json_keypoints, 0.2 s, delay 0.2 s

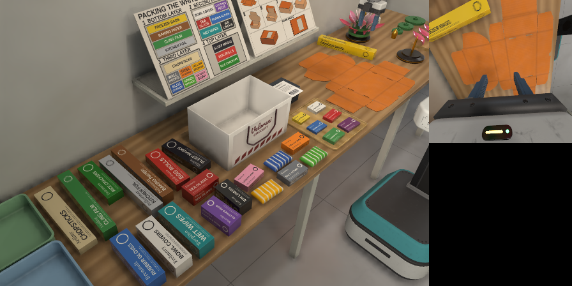R -42 -529 253, 0 1 -100, 4 100 1, 58. Base. Camera 1588 309 986, -49 -58 -65, -77 64 0
{"arm": {"points": [-42.4, -530.4, 372.6, -44.0, -568.6, 252.3, -41.0, -490.3, 252.9]}, "base": [0.0, 0.0, 0.000]}

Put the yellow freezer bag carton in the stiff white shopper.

{"arm": {"points": [-95.0, -582.9, 363.7, -108.8, -619.1, 243.6, -80.6, -546.0, 243.9]}}
